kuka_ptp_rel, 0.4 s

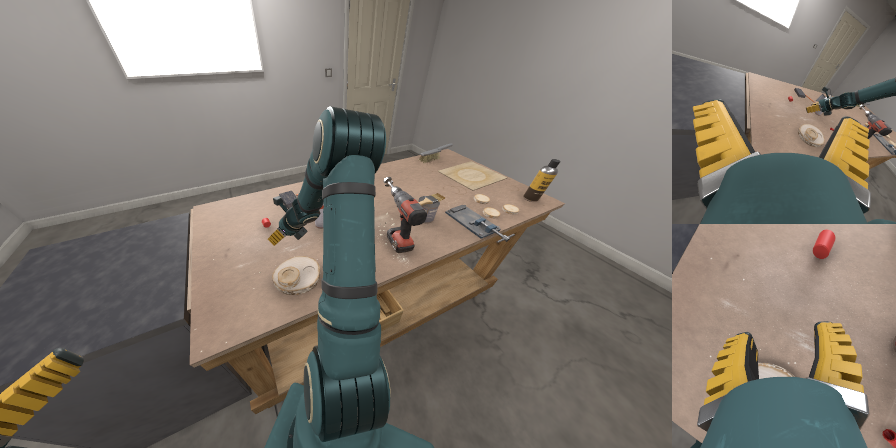R joints 57 17 3 115 74 17 62, 421 -565 1010, 62 -10 -78, -17 -99 -1, 59. L joints -19 8 -4 141 121 49 33, 435 -39 1240, 47 -88 -7, -85 -47 25, 87. Torso joints 149. Camera 39 -79 1555, 26 -72 -65, -94 -34 0

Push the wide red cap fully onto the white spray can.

R: PTP_REL {A1 -18.80, A2 9.89, A3 -14.85, A4 -15.43, A5 -1.18, A6 -10.46, A7 24.98}
R: GRIP(57.9)
L: PTP_REL {A1 0.04, A2 0.00, A3 -0.03, A4 -0.01, A5 -0.07, A6 0.04, A7 0.04}
